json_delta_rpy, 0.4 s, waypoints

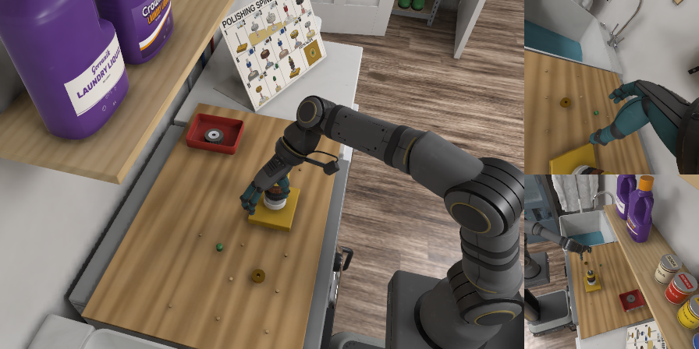R 481 -99 207, -1 -1 -100, 76 65 -1, 69, tips 13 -2 105, 20 80 105, 6 81 105. Base. Camera 391 407 902, 13 -63 -76, -97 -23 3

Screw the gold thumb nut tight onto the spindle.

{"arm": {"position": {"x": 1.0, "y": 69.2, "z": -65.7}, "rotation": {"roll": 0.6, "pitch": -0.3, "yaw": 31.3}, "thumb": {"thumb_x": 0.1, "thumb_y": 0.0, "thumb_z": 0.0}, "index": {"index_x": 0.0, "index_y": 0.2, "index_z": 0.0}, "middle": {"middle_x": 0.0, "middle_y": 0.2, "middle_z": 0.0}}, "base": {"forward": -0.1, "left": 0.3, "turn_left": 0.0}}
